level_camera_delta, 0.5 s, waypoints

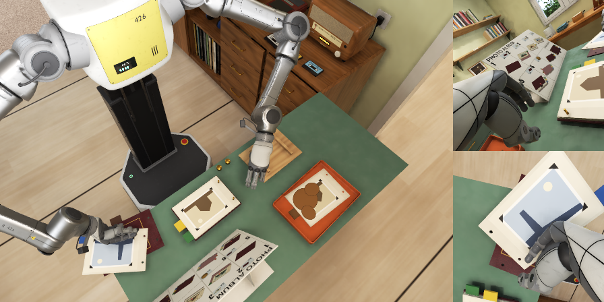R -310 1054 267, 90 38 22, -37 92 -11, 11, tips 16 32 134, 17 70 135, 7 47 80, -11 43 71. L 105 989 442, -7 94 -34, 18 35 92, 36, tips 14 -24 134, 26 -76 135, 7 -77 135, -11 -44 71. Base. Camera 1108, 1 87 49, 100 -1 0

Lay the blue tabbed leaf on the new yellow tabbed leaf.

R295503483504524484501t500498500i500501500m500500500r500501500 L500500500500500500501t500500500i500500500m500500500r500500500 B500500500
